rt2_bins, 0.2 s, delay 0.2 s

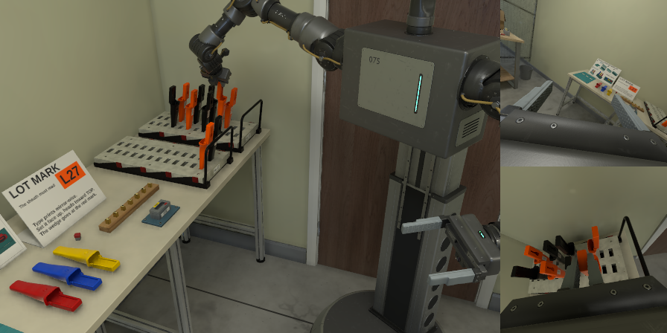R 111 -855 285, -52 -52 -67, -56 81 -19, 14. L 468 337 336, 84 -53 -7, -52 -84 16, 110. Base. Camera 1074 658 871, -51 -71 -49, -80 60 -4

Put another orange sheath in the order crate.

0 149 145 128 124 139 192 255 128 128 128 128 128 128 0 128 128 128
